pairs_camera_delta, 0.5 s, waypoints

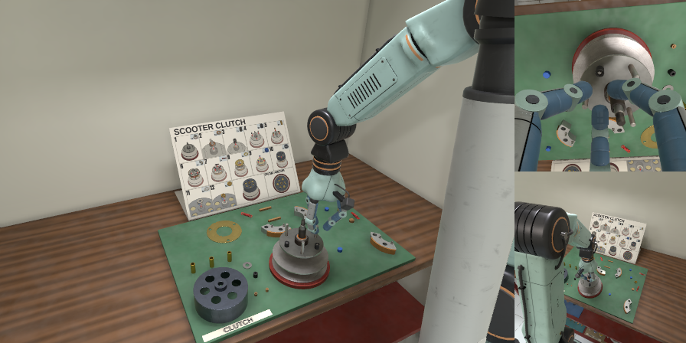R 147 126 794, -1 88 48, -99 -8 12, 19, tips 0 -18 146, 16 8 147, -15 9 147. Base. Camera 654, 1 -88 -48

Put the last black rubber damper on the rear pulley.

position x=-87 y=+2 z=-8 rotation rx=-0.7 ry=+27.2 rz=+14.6 grip=+4 thumb thumb_x=+0 thumb_y=-2 thumb_z=+0 index index_x=+1 index_y=+2 index_z=+0 middle middle_x=-3 middle_y=+2 middle_z=+0 | base forward=+0 left=+0 turn_left=+0.0
